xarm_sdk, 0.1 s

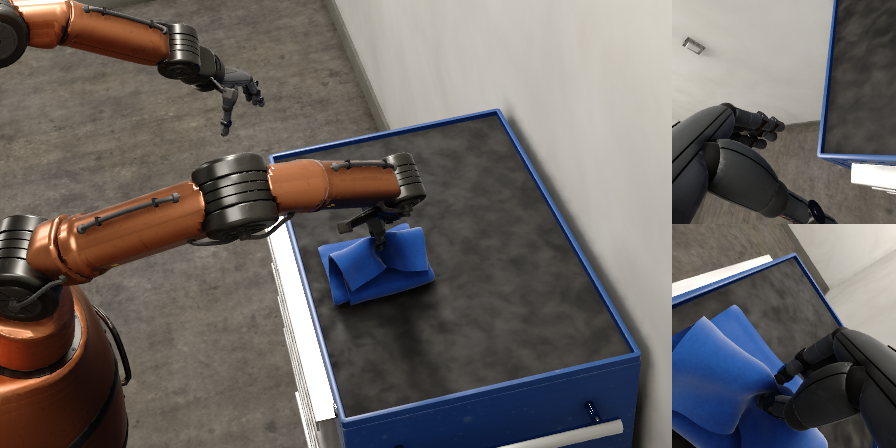R 497 -426 1046, -1 -1 -100, 65 76 -1, 1, tips 13 29 104, 14 46 104, 6 38 52, -8 36 47. L 586 -101 1135, 0 0 -100, -100 0 0, 81, tips 13 10 103, 18 -89 104, 3 -89 105, -11 -90 102. Camera -613 -1213 2238, 60 47 -65, 55 -83 -10
right.set_servo_cartesian([496.5, -425.7, 1045.6, -179.1, 0.1, 139.3])
right.set_gripper_position(10)
right.move_thumb(12.7, 28.7, 104.0)
right.move_index(13.8, 46.4, 103.7)
right.move_middle(5.7, 38.1, 52.5)
right.move_ring(-8.3, 36.2, 46.7)
left.set_servo_cartesian([585.7, -101.0, 1134.7, 180.0, 0.0, -90.0])
left.set_gripper_position(850)
left.move_thumb(12.6, 10.3, 103.3)
left.move_index(17.8, -89.0, 104.3)
left.move_middle(3.4, -89.5, 105.3)
left.move_ring(-10.6, -90.1, 102.1)

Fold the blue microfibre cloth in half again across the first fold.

right.set_servo_cartesian([510.8, -408.9, 1019.1, -179.2, 0.2, 139.2])
right.set_gripper_position(0)
right.move_thumb(13.9, 44.0, 98.5)
right.move_index(15.8, 35.2, 99.4)
right.move_middle(5.7, 38.2, 52.5)
right.move_ring(-8.3, 36.3, 46.6)
left.set_servo_cartesian([585.5, -101.3, 1134.8, 180.0, 0.0, -90.0])
